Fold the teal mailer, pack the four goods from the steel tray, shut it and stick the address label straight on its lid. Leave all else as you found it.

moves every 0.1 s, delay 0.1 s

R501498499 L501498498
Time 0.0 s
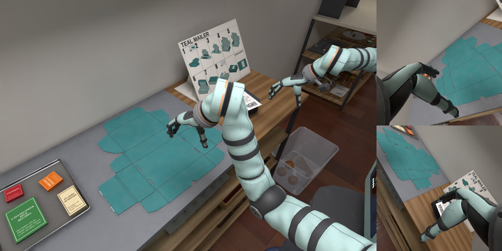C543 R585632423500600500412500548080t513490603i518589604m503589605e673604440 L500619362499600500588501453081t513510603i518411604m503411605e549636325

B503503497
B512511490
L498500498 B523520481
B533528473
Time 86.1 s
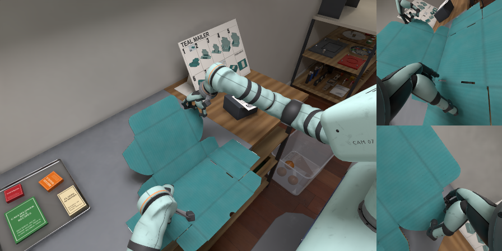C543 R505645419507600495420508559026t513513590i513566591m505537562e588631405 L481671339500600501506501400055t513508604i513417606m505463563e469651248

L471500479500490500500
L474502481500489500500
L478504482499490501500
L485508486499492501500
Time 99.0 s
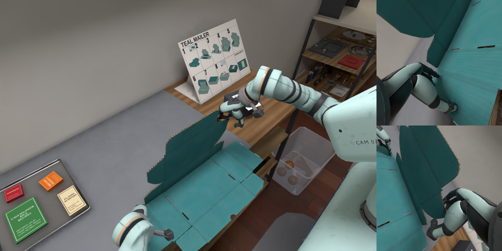C543 R534636392507600497406508534026t513513590i513566591m505537562e612627410 L467678328500600502526502403050t516504603i513419606m505463563e471651234

R520505481499483498500
R520507482499483498500 Li501509501
R520510483499483498500
R519512483500484498500e513517492
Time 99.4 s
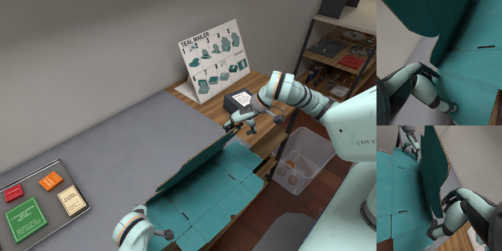C543 R543640384510600499401510509026t513513590i513566591m505537562e619632408 L467678328500600502526502403050t516504603i513419606m505463563e471651234

R517513483500484498500 L501503498
R515515484500483498500
R514518486500483498500 L501504498
R512520489500483498500i500500501e508524486 Li500510501
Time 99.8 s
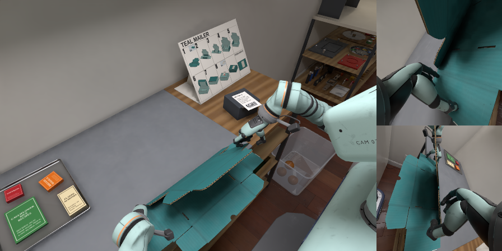C543 R550647378512599502402512484025t513513590i513565591m505537562e624641404 L467678328500600502526502404050t517504603i513419606m505463563e472651234

R510523492500483498500
R507525494500485498500
R505525495500487499500 L500504497i501510502
R504524496500488499500e503524481
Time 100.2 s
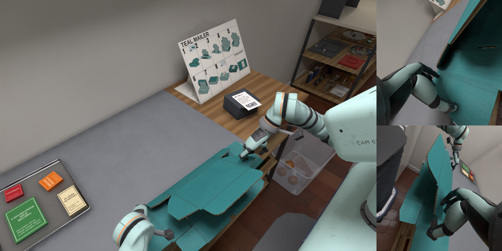C543 R553658375512599505409513462025t513513590i513565591m505537562e627651396 L467678328500600502526502404050t517504603i513419606m505463563e471651234

R502523497500489499500
R499522499501490500500
R498520500501490500500i499502501
R497519500500491500500 Li501509501
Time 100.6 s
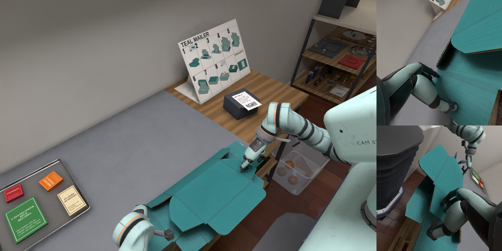C543 R553668375512599507416514447025t513513590i513564591m505537562e628659389 L467678328500600501526502404050t517503603i513419606m505463563e471651234

R497517501500492500500i499503501e496512488
R498514500501493499500
R499511499501494500500
R500508499500495500500
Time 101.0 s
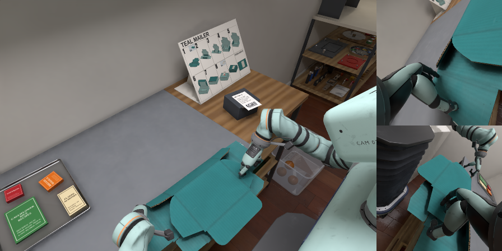C543 R552675375511599508423513438025t513513590i513565591m505537562e627663385 L467678328500600502526502404050t517504603i513419606m505463563e471651234

Ri499503500
Li501510501
hold
hold
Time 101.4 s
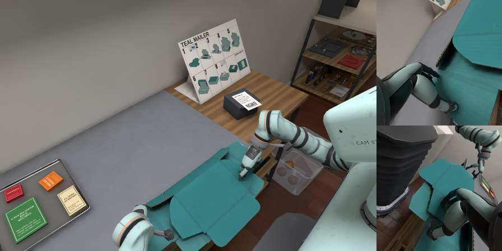C543 R553675375510599508424513436026t513513590i513566591m505537562e627664384 L467678328500600501526502404050t517504603i513419606m505463563e471651234

hold
Ri500502501
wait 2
Li500510502
hold
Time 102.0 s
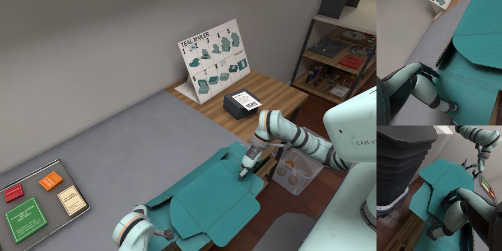C543 R553675375511599508424513436026t513513590i513566591m505537562e627664384 L467678328500600501526502404050t517504603i513419606m505463563e471651234

hold
Ri499501501
hold
Li501509501
hold
Li501508501
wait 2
Ri500501500 Li500509501
hold
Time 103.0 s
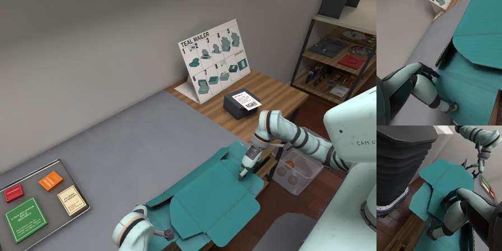C543 R553675375511599508424513436026t513513590i513566592m505537562e627664384 L467678328500600501526502404050t517503603i513419606m505463563e471651234

hold
Li501510501
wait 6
Li500510502
Ri499500500
hold
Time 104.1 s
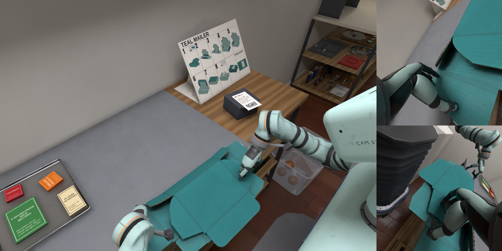C543 R553675375511599508424513436026t513513590i513566592m505537562e627664384 L467678328500600502526502404050t517503603i513419606m505463563e471651234

hold
hold
hold
Li501509501
hold
Li501508501
hold
hold
Li500509501
hold
hold
Li500510501
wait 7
Li501510502
hold
hold
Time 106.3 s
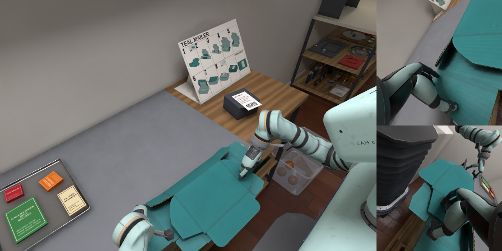C543 R553675375511599508424513436026t513513590i513566591m505537562e627664384 L467678328500600502526502404050t517503603i513419606m505463563e471651234

R500497500
R500493501501502500500
R499485502501504500500e497493509 Li501509501
R498477502500505500500
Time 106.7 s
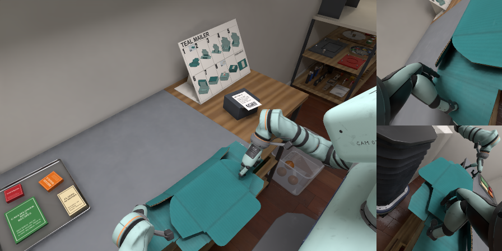C543 R552672376511599509422514439026t513513590i513566591m505537562e627662387 L467678328500600502526502404049t517503603i513419606m505463563e471651234

R497473504500506500500i499500500
R496472505500506500500i499500500e493480520
R493470508500507500500i499500500 Li500509501
R490469510500507500500i499500500
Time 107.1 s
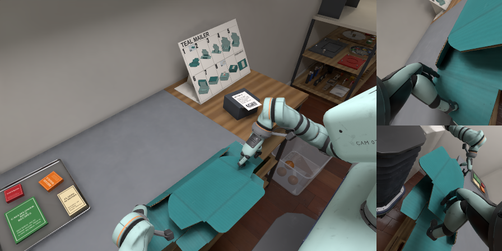C543 R550660379512599508417514446026t513513590i513566591m505537562e624653396 L467678328500600502526502404050t518504603i513419606m505463563e471651234

R488470512500508500500i499500500e486477519
R487472514500508500500i499500500
R485475515499507500500i500500499
R483477517500507500500i500500499
